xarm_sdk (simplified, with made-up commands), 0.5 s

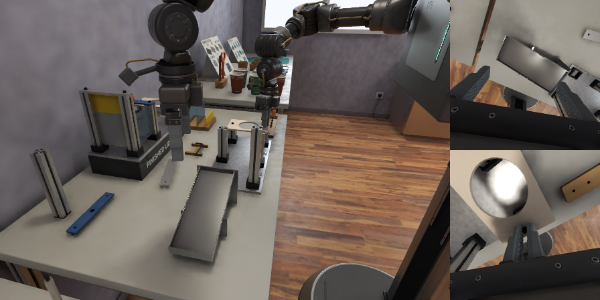R 516 -218 907, 0 -1 -100, -27 -96 1, 8. L 609 315 1067, -1 0 -100, 30 -95 0, 110. Base. Camera 385 748 1301, 26 -84 -47, -95 -30 1
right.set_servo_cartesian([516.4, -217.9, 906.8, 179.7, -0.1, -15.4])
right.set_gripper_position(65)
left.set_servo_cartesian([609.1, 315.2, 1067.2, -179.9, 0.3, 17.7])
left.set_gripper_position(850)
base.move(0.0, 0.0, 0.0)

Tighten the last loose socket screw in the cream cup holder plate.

right.set_servo_cartesian([515.7, -217.7, 906.5, 180.0, 0.2, -84.9])
right.set_gripper_position(0)
left.set_servo_cartesian([608.8, 315.5, 1067.3, -179.9, 0.2, 17.7])
base.move(-0.1, 0.0, 0.0)
